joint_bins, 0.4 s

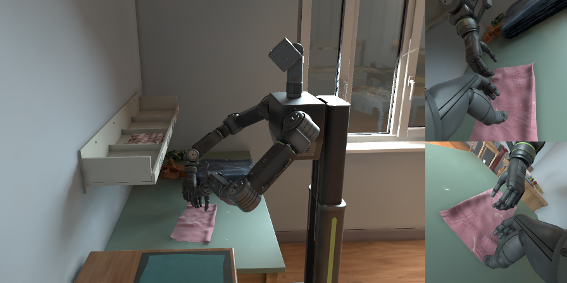R joints 52 46 -82 80 105 -47 -69, 483 -181 44, 0 0 -100, 10 100 0, 44, tips 12 11 105, 18 68 105, 3 68 106, -10 68 103, -23 70 92. L joints 46 21 -83 95 35 -49 23, 436 -60 52, 0 0 -100, -56 83 0, 33, tips 12 -16 104, 18 -61 105, 3 -62 105, -10 -62 102, -23 -64 91. Torso joints 786. Base. Camera 425 1480 867, -3 -95 -31, -100 3 -2

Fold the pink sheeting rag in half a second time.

129 126 128 128 126 132 133 139 128 128 128 128 128 128 128 128 128 128 128 128 128 128 128 106 109 131 139 74 88 187 104 128 128 128 128 128 128 128 128 128 128 128 128 128 128 128 128 128 128 128
